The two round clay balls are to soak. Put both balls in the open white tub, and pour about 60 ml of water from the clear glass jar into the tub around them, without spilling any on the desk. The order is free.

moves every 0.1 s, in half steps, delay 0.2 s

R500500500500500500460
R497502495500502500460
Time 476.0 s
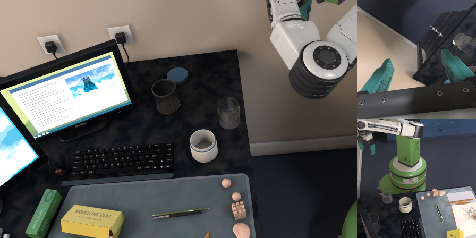C549 R551684472500600500428500430094e546650394

R493506488498504499460
R487516473496506499500e528496475
R478526459495508496500e546480461
R469534441493514496460e565460447
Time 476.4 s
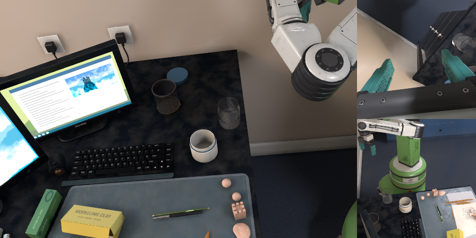C549 R549686470501600499426499432088e549651391

R460542429491518495460e573442446
R455548417488520497466e571440455
R452552412488520497500e559472467
R450552411489520495500e547500474
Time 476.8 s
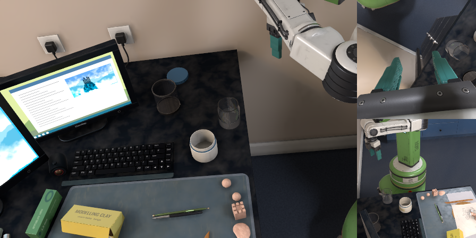C549 R541695455503600492419498442052e563641381

R450552411489522495500
R452552412487522496500
R452552412487522496500
R449552413487522494500
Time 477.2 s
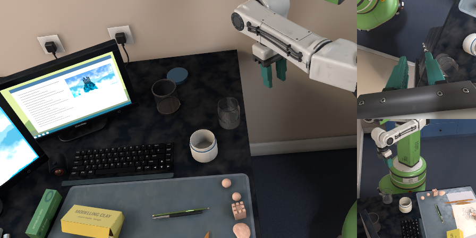C549 R531706436506598483411497455036e572642376

R449552413487522494500e510506494
R449552413488520497500e502506499
R449552413488520497500e501508498
R449550415488520497500
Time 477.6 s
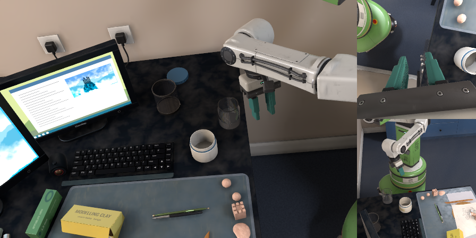C549 R521718417507596474405498470036e574645375

R448552417490518497500e498530501
R452548420492516498500
R455546425492512498500
R458540434494510500500
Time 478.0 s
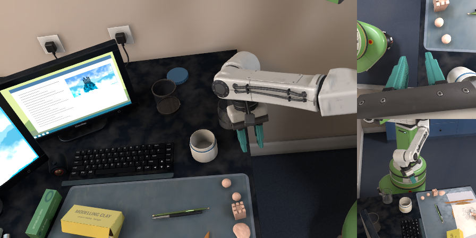C549 R510729399506594466402500483036e574649376

R465534447496508501500
R475524464
R481516478498502499500
R491508489
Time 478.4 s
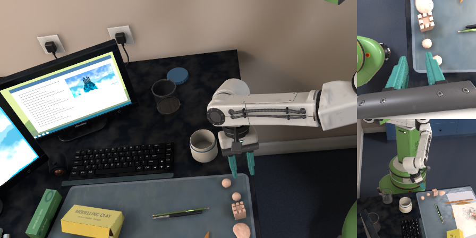C549 R504736386505593463401500488036e572653377

R497502495
hold
hold
hold
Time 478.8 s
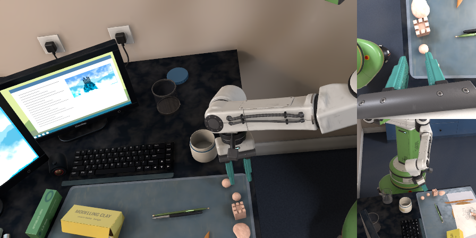C549 R502737385505592462401500488036e571654377

hold
R493504496
R488512490499502502500
R483522485
R483532481498502499500
R488538478
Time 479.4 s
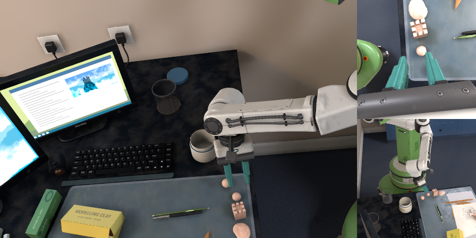C549 R500740383504592462401500489036e570656378

R495538480
R499534483
R499528489
R500518494
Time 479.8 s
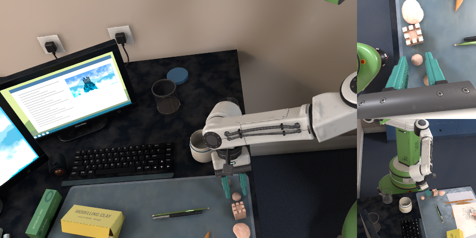C549 R498748379504592461401500490036e569661379

R501508496
R501502498
hold
R500500500
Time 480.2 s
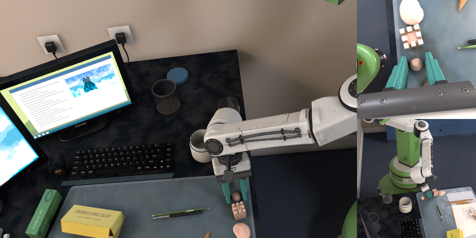C549 R498751378504592461401500490036e569662380

hold
R500500500500500500497
R500500500500500500496
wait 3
R502498501500500500497
hold
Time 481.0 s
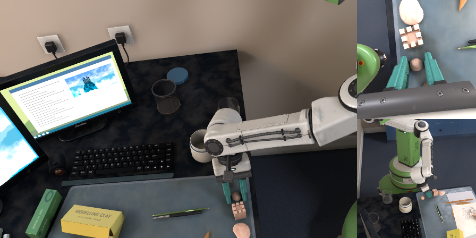C549 R498751378504592461401500490032e569663380

R501498498500500500497
hold
R500500500499500502497
hold
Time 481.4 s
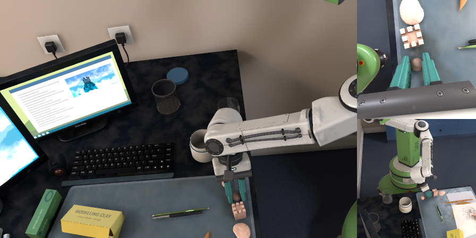C549 R499751377504592461401500490026e569662379

R500500500500500500500
R500498500
R499494502e498490499
R499486502
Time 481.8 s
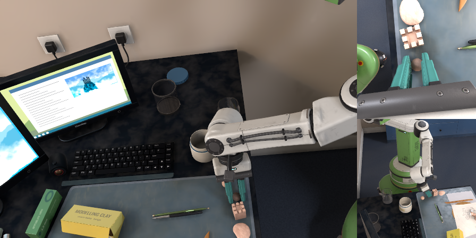C549 R498751377504592461401500490023e569662379

R499474504502502499500
R497466510504504499500
R490458520507510498500
R486454529512516495500
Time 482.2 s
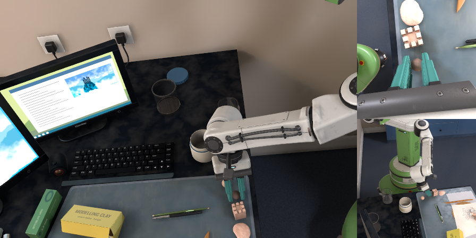C549 R498747378504593462400500491023e569659379

R479456538518522495500
R476462547522528494500
R472468555525530492500
R469472558525532491500e480496511
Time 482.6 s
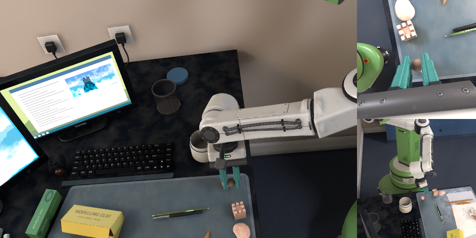C549 R495738385502596471400503504023e568656379

R468480562527534491500e470502517
R468484564527532493500
R467490566527532493500
R469494568525532492500
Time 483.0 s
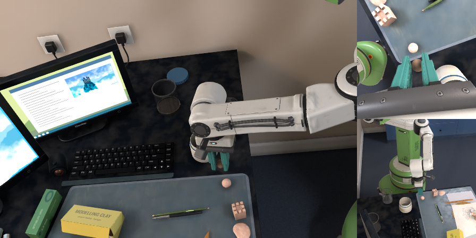C549 R488732397504599490404506529023e563656382

R469496568525532492500
R470494564525530492500
R473494553522526494500
R479496544516522494500e469506529
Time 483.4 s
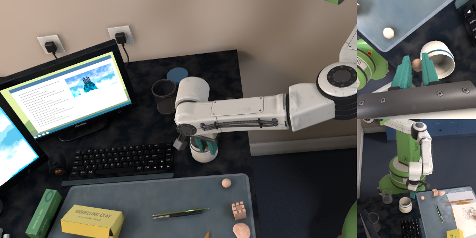C549 R481731412509599507414504551023e554661388

R485498531511514497500e473500522
R491498518507508498500
R498498508504504499500
hold
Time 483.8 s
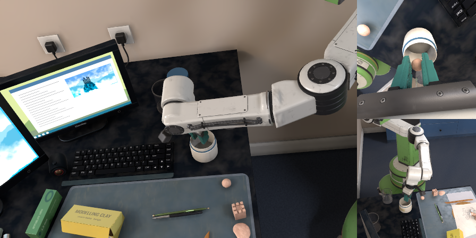C549 R477730420514598516422500563023e549662393

hold
hold
R500506500
R501514502
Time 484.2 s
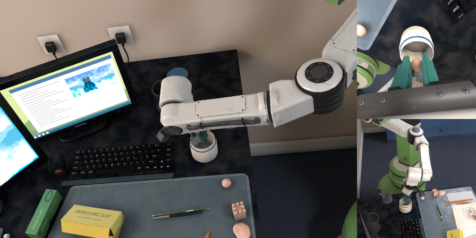C549 R477730420514597518423500564023e549662393

R502526507
R504536507
R508546508
R508550508498500501500
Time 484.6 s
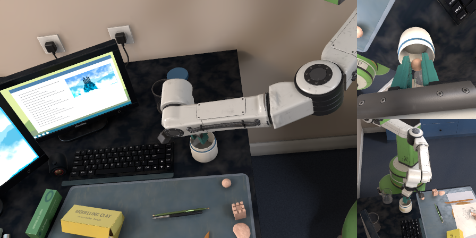C549 R477735422514597518423500564023e549665394

R508548508
R506546508
R507538506
R505530505
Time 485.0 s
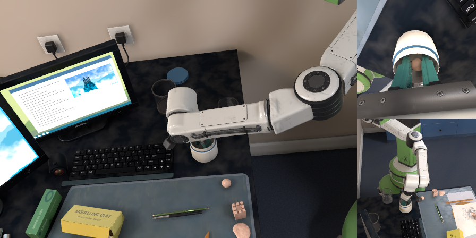C549 R479746423514598517423500564023e549671395

R503518503
R501510502
hold
R500500500
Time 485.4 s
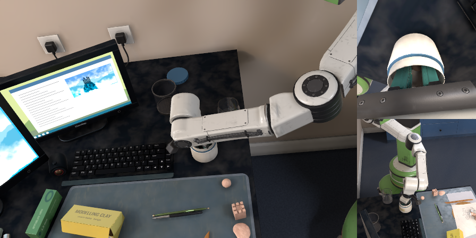C549 R479750424514598517423500564023e550674396

Re498494499
hold
hold
hold
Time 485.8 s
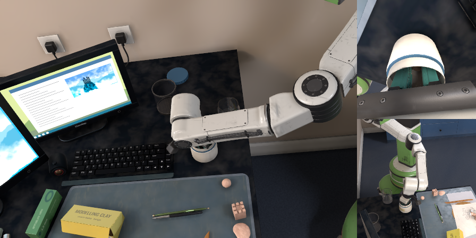C549 R479750424514598517423500564023e549673396

R502500501500500500503
hold
R501496498
R499490498
R497480497
R495468495502502499500
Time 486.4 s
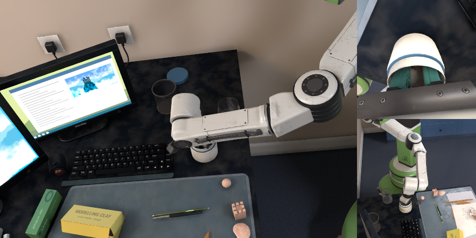C549 R479750424514598517423500564026e549673396

R494454492
R493440490
R496436484498502501500e504462485
R500440479496508505500e508458479
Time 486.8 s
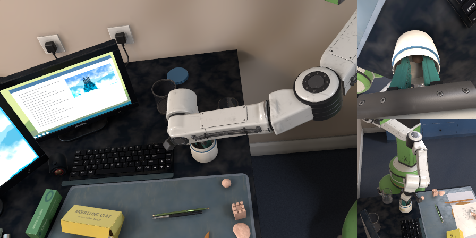C549 R478741422514597517424500564026e549669395

R505454474495514511500
R511468468491518516500
R519484462488524520500
R524498457487528523500
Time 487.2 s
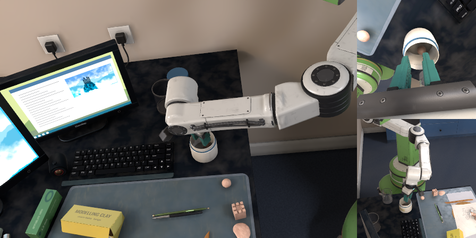C549 R479731417508599512430497571026e553661389

R529508454485532525500
R529510454484532527500
R529510456484532527500e573494460
R529508456486532527500e577496463
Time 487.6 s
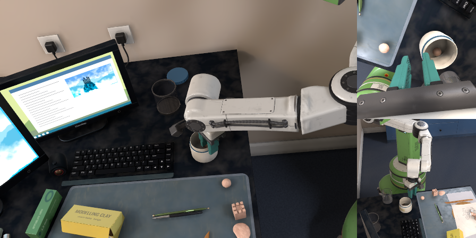C549 R485732408492600501448495585026e567660380

R531510455487532525500e578500468
R533516455487530523500
R530518459488524521500
R527518464491518518500
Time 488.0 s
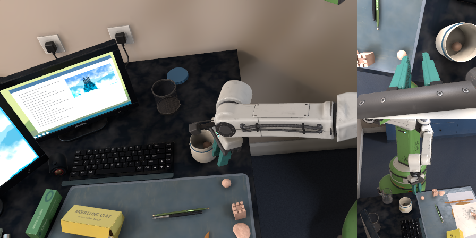C549 R491734398472596495470497595026e583660373

R521516470492514512500
R516514480496510507500
R509508490
hold
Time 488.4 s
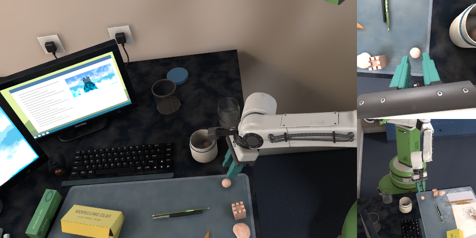C549 R496738392462592493481500598026e594663371

hold
R500500500500500500511
R498504499
R496512499
R492522500
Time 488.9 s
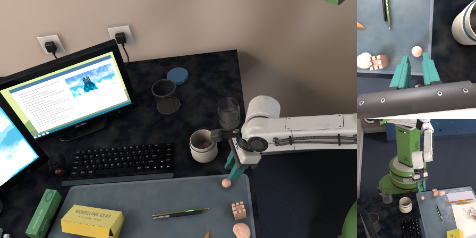C549 R496738391462592493482499598026e595664371

R488530499
R485536500498498499500
R486538498
R488532499
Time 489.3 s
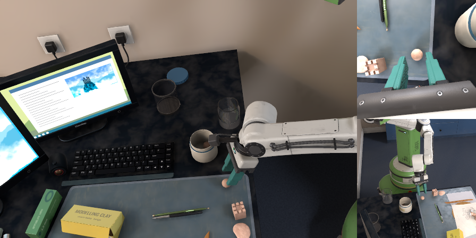C549 R494744391462592493481500598037e592667372

R490524497
R492516500
R496508501
hold
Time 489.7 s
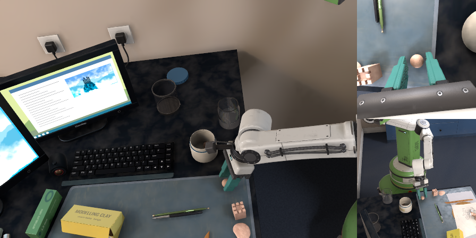C549 R492750391462592492481500598037e590671374

hold
R500500500500500500497
R500500500500500500496
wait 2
R500500500500500500497
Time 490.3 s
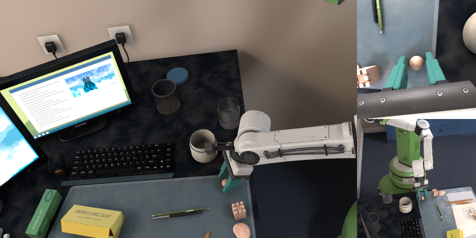C549 R491751391462592492481500598033e589671374

hold
R500500500500500500497
hold
R500498500500500500497
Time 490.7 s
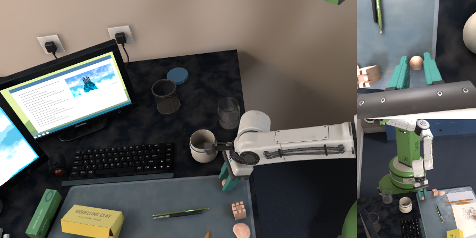C549 R491751391462592492481500598027e589671374

hold
hold
R502494501
R502486501
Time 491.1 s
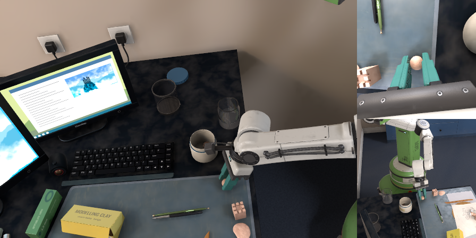C549 R491751391462592492481500598025e589671374

R501472504500498500500
R497460510501494498500
R493450519503486497500
R489446530504478495500
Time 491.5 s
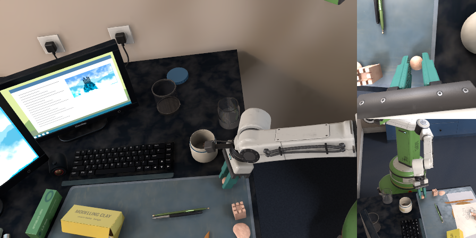C549 R492746391463592492480500598025e589668373

R484446543504472493500
R477452554505466491500e436468515
R474462563507460490500e423474524
R472470569507458490500
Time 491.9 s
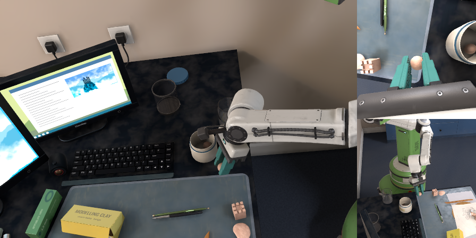C549 R489736399468594489463499593025e580662375

R472480571507458490500
R472488569505462489500
R477494560505468491500
R482496549504472493500
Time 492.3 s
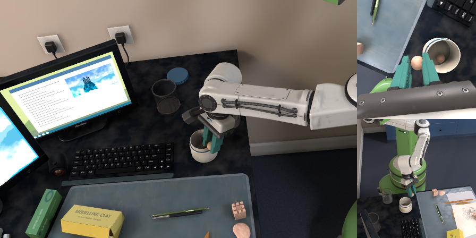C549 R483730413479597486437498578025e563660382

R488496534504480495500
R494498523501488496500
R497500510
R499500504
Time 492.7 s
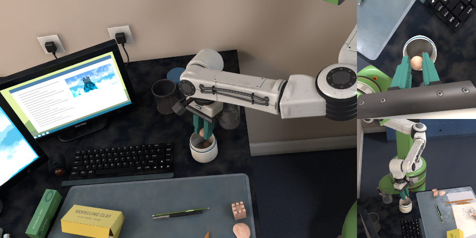C549 R479729422487598485424500565025e555661387

hold
hold
R498506499
R499514498502500501500
R497526497
